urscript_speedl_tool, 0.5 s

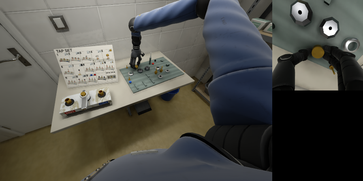R -2 560 791, -1 100 -2, -63 -2 -78, 35, tips 0 -30 177, 15 27 179, -15 27 178. Base. Camera 592, 0 77 64, 100 0 0

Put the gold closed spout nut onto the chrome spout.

speedl(in_tool([0.014, 0.041, -0.038, 0.00, 0.00, -0.04]), a=5)
rq_move(228)
set_thumb([0.000, 0.038, -0.014])
set_index([0.000, -0.030, -0.008])
set_middle([0.000, -0.025, -0.009])
set_base([0.000, 0.000, 0.000])
